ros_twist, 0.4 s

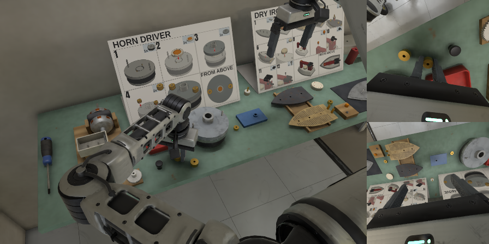R 506 -229 271, 0 0 -100, 0 100 0, 110. L 460 146 17, 0 0 -100, 65 76 0, 22. Base. Camera 37 322 677, 61 -28 -74, -43 -90 -1

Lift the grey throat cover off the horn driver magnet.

right_twist: {linear: {x: 0.001, y: 0.017, z: -0.009}, angular: {x: 0.00, y: 0.00, z: 0.00}}
right_gripper: {position: 0.110}
left_twist: {linear: {x: 0.000, y: 0.000, z: 0.017}, angular: {x: 0.00, y: 0.00, z: -0.02}}
left_gripper: {position: 0.040}
cmd_vel: {linear: {x: 0.000, y: 0.000}, angular: {z: 0.000}}
